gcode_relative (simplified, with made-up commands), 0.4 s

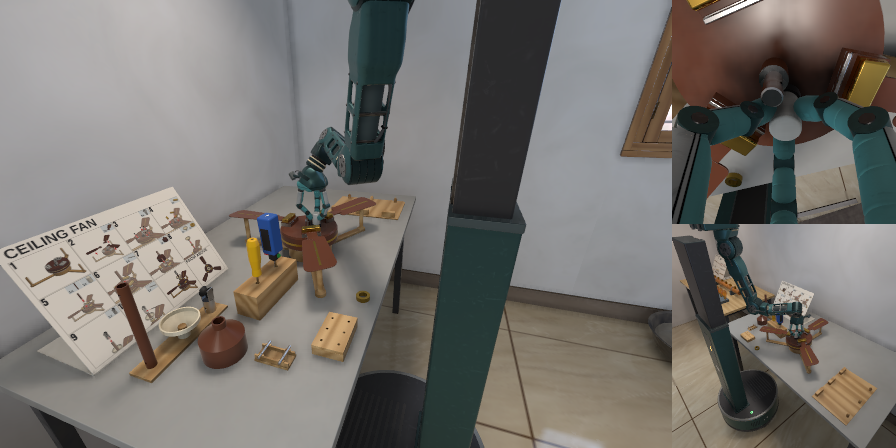R 342 -246 863, -2 0 -100, -75 -67 2, 18, tips 0 -16 151, 15 9 152, -16 9 152. Base. Camera -65 596 1249, 34 -85 -41, -93 -36 -3

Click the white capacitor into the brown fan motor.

G91 G1 X0.0 Y-0.3 Z-6.6 A0.0 B0.0 C0.0 S3.3
M100 (index) -0.1 0.9 0.9
